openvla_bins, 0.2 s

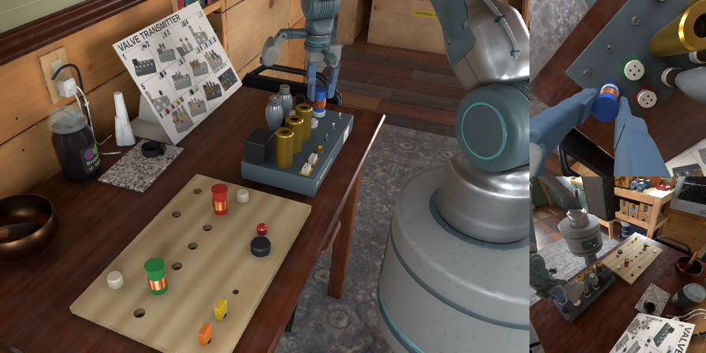R 135 -226 1286, 0 80 60, -100 6 -8, 32. Camera 696, 0 -80 -59

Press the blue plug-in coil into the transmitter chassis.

127 127 128 128 128 128 1
